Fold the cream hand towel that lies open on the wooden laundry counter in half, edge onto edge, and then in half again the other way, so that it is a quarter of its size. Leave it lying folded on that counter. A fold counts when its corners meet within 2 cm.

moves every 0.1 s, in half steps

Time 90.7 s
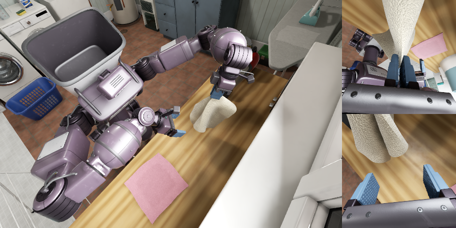C556 R493658343572566518523501403089e404624266 L528634359468595492493489401007e533624443

R551468522505492481500 L505500494506470515500
R551468522504492482503 L504498495507468513500
R551468522504492482500 L505498497509468515500
R550470521504492482500e527500514 L507500495506470515500
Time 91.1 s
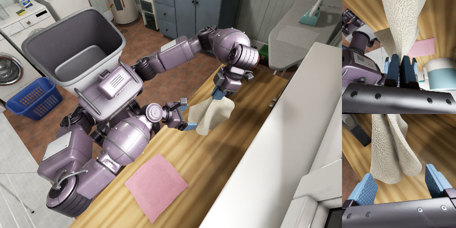C556 R504651348579556525530501404092e411626269 L529634358460591488517495402007e534625443

R542474518504494485500e524502511 L507500495504474514500
R533476516503494487500e521506509 L504498498504478511500e499496504
R525484510502496491500e515506507 L502498497504484508500
R518490506501498493500 L500498497503488505500
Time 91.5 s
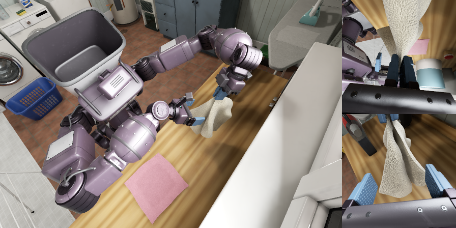C556 R511647351583549529533500406092e416626271 L530634357456588485532500405007e533624444

R506494505501498496500 L498500499
hold
hold
R500500500
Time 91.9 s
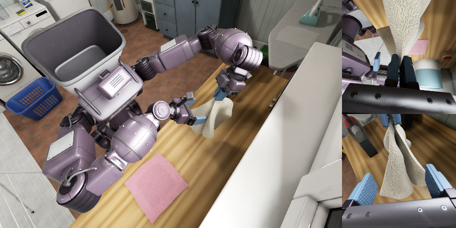C556 R512647351583548530534500406092e417627272 L530634357455588485534501406007e533624444

hold
hold
hold
hold
